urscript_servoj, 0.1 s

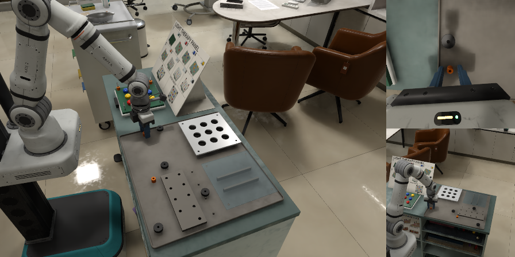R joints 10 16 126 0 38 -29, 457 -71 25, 0 0 -100, 33 -94 0, 34. Torso joints 455. Base. Camera 452 -918 781, 18 73 -66, 97 -22 1
servoj([0.1767, 0.2832, 2.2032, -0.0019, 0.6554, -0.5131])
rq_move(176)
set_torso([0.455])
set_base([0.000, 0.000, 0.0000])

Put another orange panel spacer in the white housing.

servoj([0.1780, 0.2853, 2.2070, -0.0020, 0.6487, -0.5142])
